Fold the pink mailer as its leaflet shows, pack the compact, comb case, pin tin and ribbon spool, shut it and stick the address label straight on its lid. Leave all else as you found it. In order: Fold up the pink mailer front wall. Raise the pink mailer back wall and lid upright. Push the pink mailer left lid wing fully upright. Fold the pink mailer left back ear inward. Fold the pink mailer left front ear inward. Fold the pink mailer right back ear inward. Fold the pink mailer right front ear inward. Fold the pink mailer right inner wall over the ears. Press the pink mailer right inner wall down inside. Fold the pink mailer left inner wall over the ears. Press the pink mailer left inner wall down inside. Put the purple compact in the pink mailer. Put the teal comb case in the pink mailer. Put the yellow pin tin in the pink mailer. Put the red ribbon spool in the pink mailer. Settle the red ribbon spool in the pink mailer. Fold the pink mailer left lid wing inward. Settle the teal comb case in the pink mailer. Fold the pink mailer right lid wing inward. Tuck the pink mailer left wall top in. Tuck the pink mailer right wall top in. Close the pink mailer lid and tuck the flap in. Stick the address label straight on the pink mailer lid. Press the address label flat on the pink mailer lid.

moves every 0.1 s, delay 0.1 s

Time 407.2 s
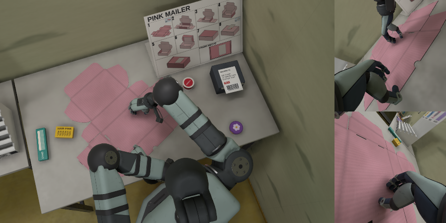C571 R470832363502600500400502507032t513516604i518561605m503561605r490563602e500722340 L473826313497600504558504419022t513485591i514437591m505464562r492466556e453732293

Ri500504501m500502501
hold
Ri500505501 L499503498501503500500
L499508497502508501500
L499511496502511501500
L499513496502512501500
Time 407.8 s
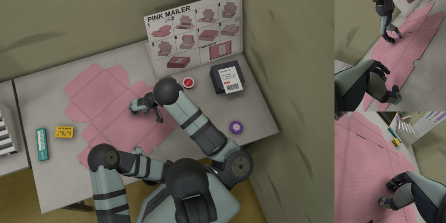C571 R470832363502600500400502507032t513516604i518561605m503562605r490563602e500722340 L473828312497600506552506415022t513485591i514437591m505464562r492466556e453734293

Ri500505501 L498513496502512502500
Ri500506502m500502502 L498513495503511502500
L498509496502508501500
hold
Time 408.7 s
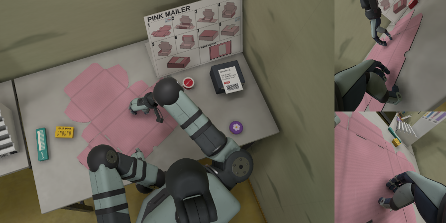C571 R470832363502600500400502507033t513516604i518562605m504562605r490563602e500722340 L472834311496599510536511407022t513485591i514437591m505464562r492466556e451739294

Ri500507501 L500501499
R502505498m499503501 L500501499
hold
hold
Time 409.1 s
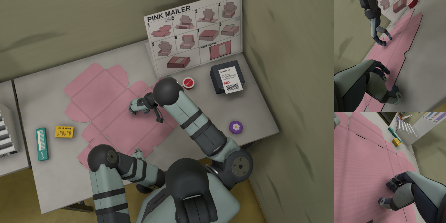C571 R470832363502600500400502507034t513516604i518563606m503563605r490563602e500722340 L472835311496599510536511407022t513485591i514437591m505464562r492466556e451739294

L500501499
hold
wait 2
Rm500501500 L499500500
Ri500505500 L498500501
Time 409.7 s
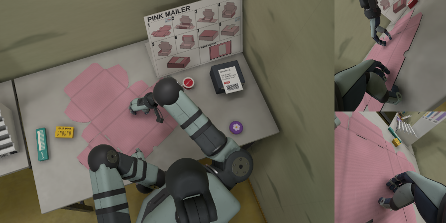C571 R470832363502600500400502507034t513516604i518563606m503563605r490563602e500722340 L472835311496599510536511407022t513485591i514437591m505464562r492466556e451739294

Rm501501500 L497500502
L497501502
L497501502
R501505499 L498501501
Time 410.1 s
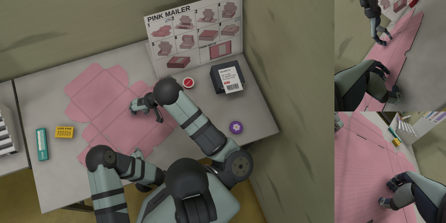C571 R470832363503600500400503507034t513516604i518562605m504563605r490563602e500722340 L471836312496599510536511407022t513485591i514437591m505464562r492466556e449739293

R501506499m500501501 L498500501
Ri500505501 L497500502
L497501502
L497501502
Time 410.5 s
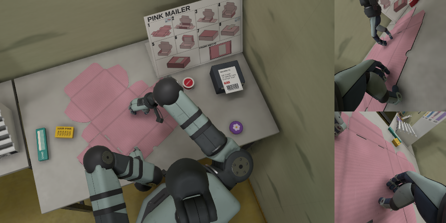C571 R470832363502600500400502507033t513516604i518562605m504562605r490563602e500722340 L470836313496599510536511407022t513485591i514437591m505464562r492466556e447739293

L497501502
L497501502
L496500503t500498499
L496500503
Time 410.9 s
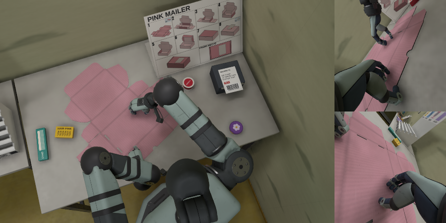C571 R470832363502600500400502507034t513516604i518563605m504562605r490563602e500722341 L469836313496599509536510407023t514486591i514437591m505464562r492466556e446738292

Ri500504501 L497500503t499498499
R502506498i500503501
hold
Ri500502501m500500501 Lt499497499
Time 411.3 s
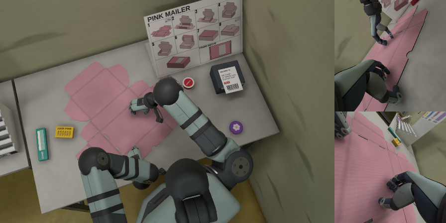C571 R470832363502600500400502507034t513516604i517563606m503562606r490563602e500722341 L469836314496599509536510407023t514486591i514437591m505464562r492466556e445738292

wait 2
Ri500501500
Lt499496499
Ri501501500
Rm500501500
hold
Ri501500500 L499498500
Lt499495499
Rm499500500 L499497501
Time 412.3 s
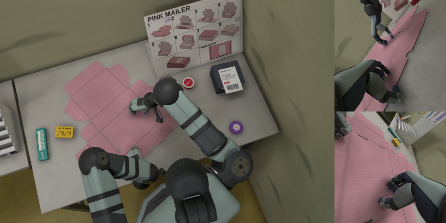C571 R470832363502600500400502507034t513516604i518563605m504562605r490563602e500722340 L469836314496599510536510407022t514485591i514437591m505464562r492466556e445738292

L499496501
Ri500499500 L499496500
L499495500
Rm501500500 L499495500
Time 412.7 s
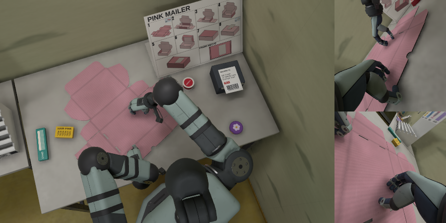C571 R470832363502600500400502507034t513516604i518563605m503562605r490563602e500722340 L468834314496599510536510407021t513485591i514437591m505464562r492466556e445737292

L499495501
Ri501498501 L500495500t500502500
L500494500
L499494500
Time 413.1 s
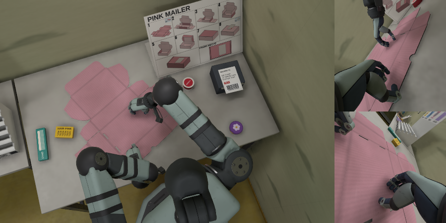C571 R470832363502600500400502507034t513516604i518563605m504562605r490563602e500722340 L468832315496599510536511407020t513483590i514437591m505464562r492466556e445735291

L498495501
Ri500498500 L498495502
L498494502
L497494502
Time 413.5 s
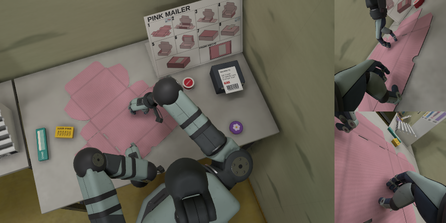C571 R470832363502600500400502507034t513516604i518563606m504562605r490563602e500722340 L467830316496599510536511407021t513484590i514437591m505464562r492466556e443732290

Ri500498500 L498496501
Ri500497500
hold
hold
L503503496501498500500
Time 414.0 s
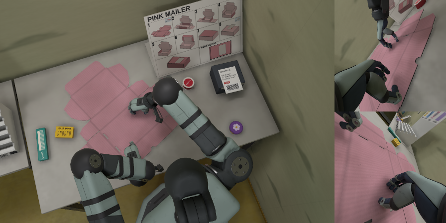C571 R470832363502600500400502507033t513516604i517563605m504562605r490563602e500722340 L466829316496599510536510407021t513484590i514437591m505464562r492466556e442731289

L506505492502496501500
Ri501497500 L508507492502495501500e524516512
L507508494502495501500
L504506496502497500500e511513505
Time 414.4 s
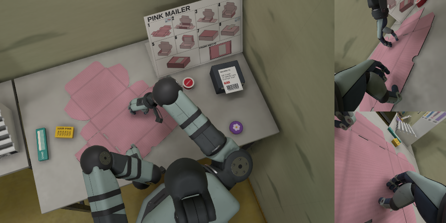C571 R470832363502600500400502507034t513516604i518563605m504562605r490563602e500722341 L469831314495599512541513410021t513484590i514437591m505464562r492466556e451737293

hold
hold
hold
hold
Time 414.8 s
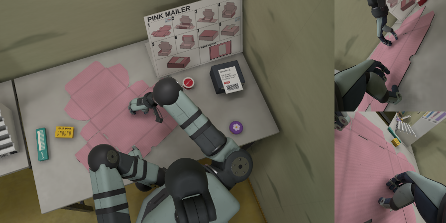C571 R470832363502600500400502507033t513516604i518562605m504562605r490563602e500722340 L469832313494599513542514411021t513484590i514437591m505464562r492466556e452738294

L501501499
hold
Ri500496500 L500501499
L500501499
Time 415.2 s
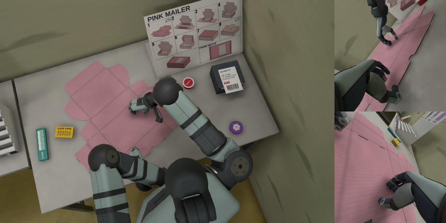C571 R470832363502600500400502507033t513516604i518563605m504562605r490563602e500722340 L469833313494599513542514411021t513484590i514437591m505464562r492466556e452738294

L500502499
hold
L501502500
L501502500
